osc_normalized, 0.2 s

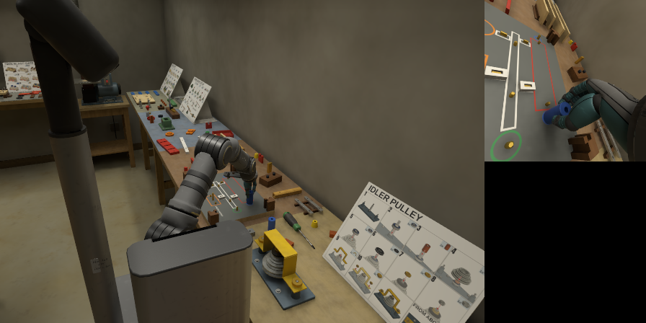R 466 -410 71, 3 0 -100, 72 -70 2, 21, tips 13 21 104, 18 54 106, 3 56 105. Base. Camera -594 107 765, 83 -37 -42, -40 -91 2

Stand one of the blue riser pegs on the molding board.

[0.001, 0.007, -0.004, 0.000, 0.000, 0.000, 0.84, 0.000, 0.000, 0.000, 0.000, 0.000, 0.000, 0.000, 0.000, 0.000, 0.000, 0.000, 0.000]
